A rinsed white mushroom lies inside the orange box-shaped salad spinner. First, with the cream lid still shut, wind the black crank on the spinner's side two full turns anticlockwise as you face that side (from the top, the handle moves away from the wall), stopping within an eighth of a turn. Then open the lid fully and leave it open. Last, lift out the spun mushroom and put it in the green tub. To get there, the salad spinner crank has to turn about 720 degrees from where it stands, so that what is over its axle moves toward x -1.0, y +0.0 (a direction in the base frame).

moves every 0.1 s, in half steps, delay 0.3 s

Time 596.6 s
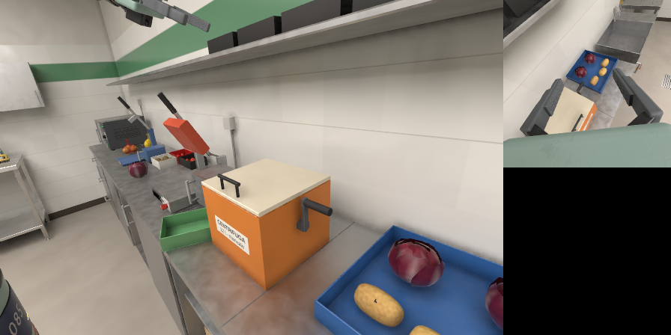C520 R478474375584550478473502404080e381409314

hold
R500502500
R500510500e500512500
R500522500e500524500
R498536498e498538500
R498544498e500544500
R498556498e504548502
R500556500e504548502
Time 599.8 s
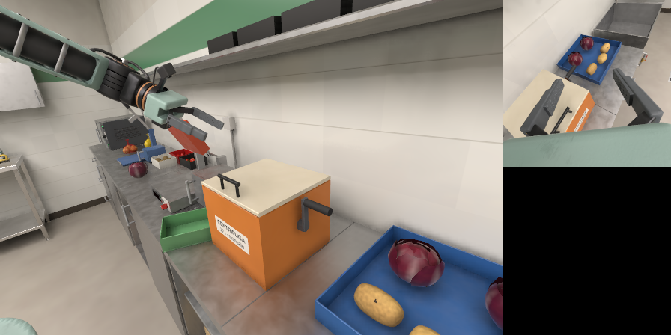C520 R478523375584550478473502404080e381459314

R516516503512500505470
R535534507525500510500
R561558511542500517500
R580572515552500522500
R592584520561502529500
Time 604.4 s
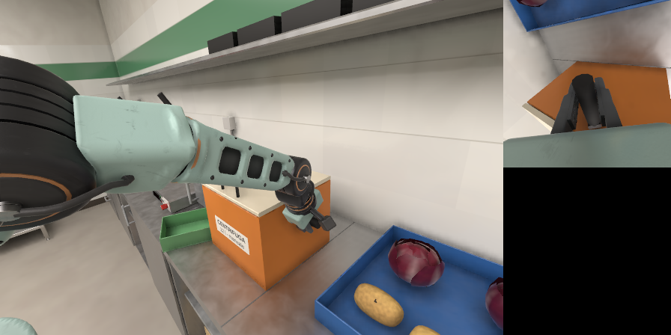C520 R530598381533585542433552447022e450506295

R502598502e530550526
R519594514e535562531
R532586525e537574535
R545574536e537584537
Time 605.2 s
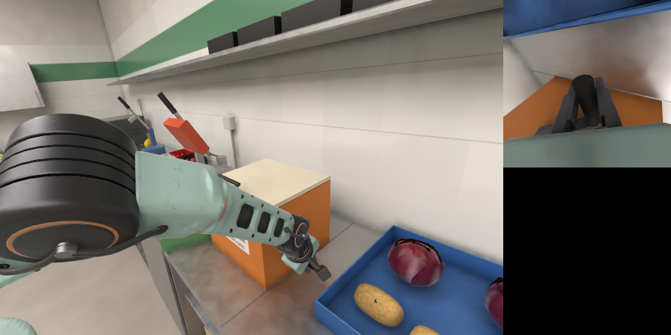C520 R532628383533585542433552447022e459525303

R573482560
R567460555
R560442549
R548426540
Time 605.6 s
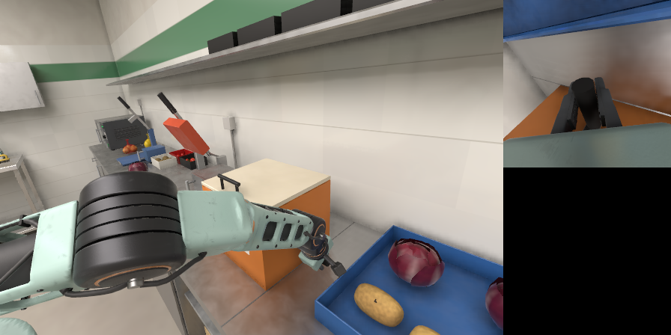C520 R545633393533585542433552447022e463541312

R537412531
R522404518
R507400507
R491400493
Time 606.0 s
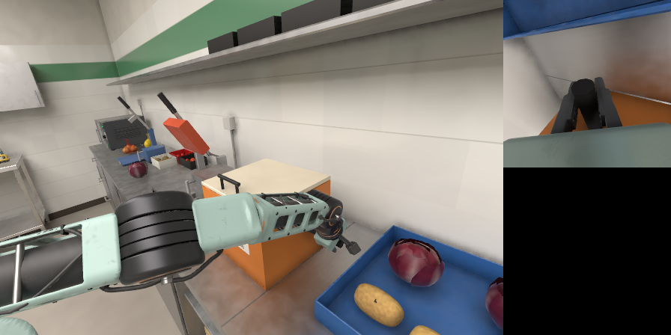C520 R555623402532585541433551447022e462547323

R479404484
R464412473
R453422464
R442434455
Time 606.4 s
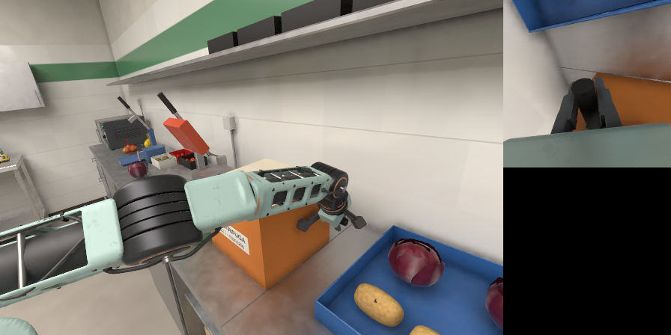C520 R557606402533585542433552447022e461537322

R433448447e471410422
R427468442e467416421
R422488438e466426427
R423512440e466440437
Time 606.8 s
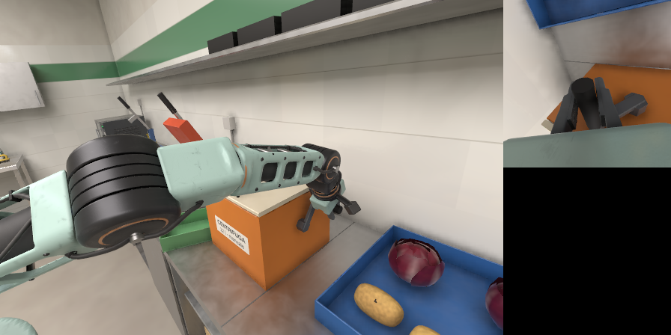C520 R548594396533585541433552447022e457520309

R427534444
R435556449
R444570457
R459586467
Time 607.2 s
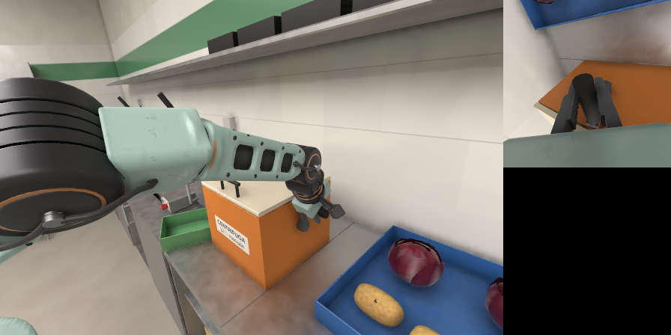C520 R535593386533585542433552447022e451508297

R472596478
R489598491
R502594502
R517590515
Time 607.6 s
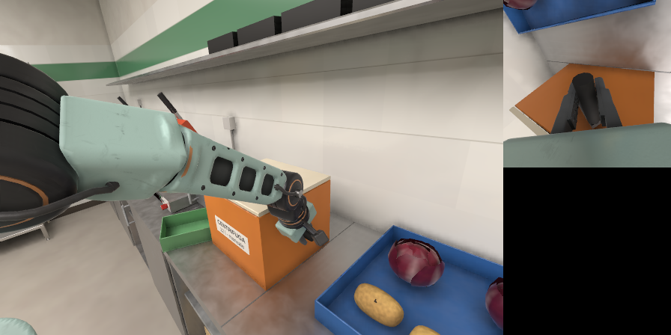C520 R526605378533585541433552447022e450507294

R530588524
R543578534
R554566544
R565546551
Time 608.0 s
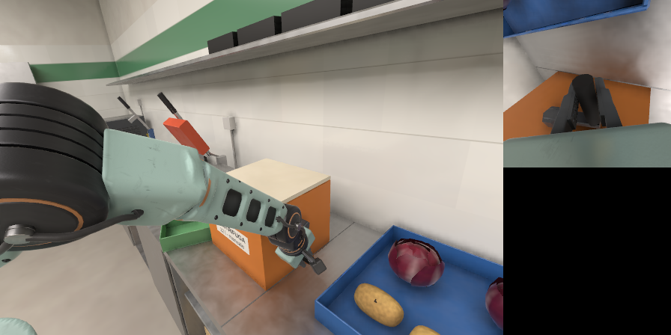C520 R527621379533584542433553447022e456517299

R569526556
R573504558
R573484560
R567460555
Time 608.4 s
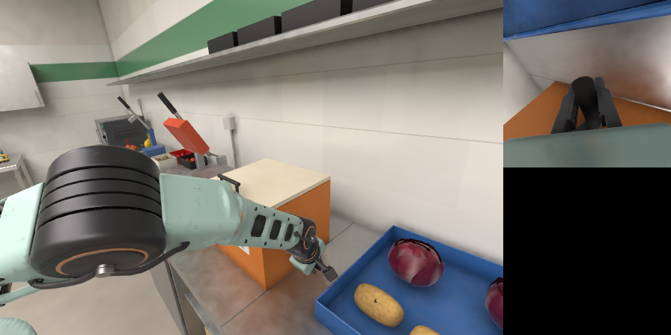C520 R538632387533585541433552447022e462533307

R560442549
R550424540
R539412533
R524404520
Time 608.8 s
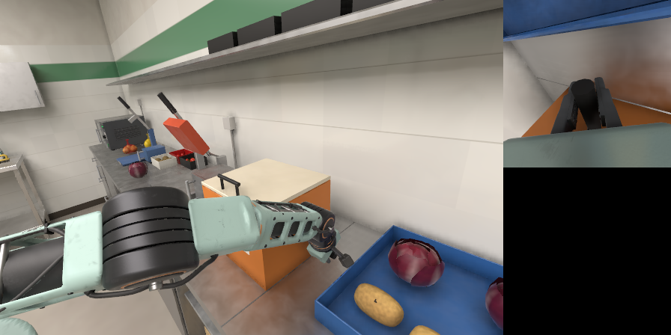C520 R550630398532585541433551446022e463546318

R511398509
R496398496
R481398484e491426469
R466408473e487412443
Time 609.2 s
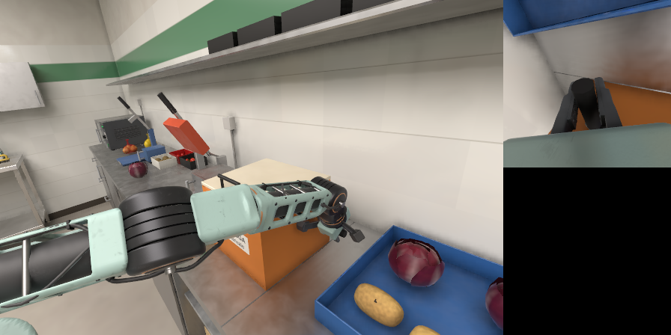C520 R557616403532585541433551447022e462544325

R453418464e484408433
R444434457e478408428
R440450451e474416430
R444468457e475432440
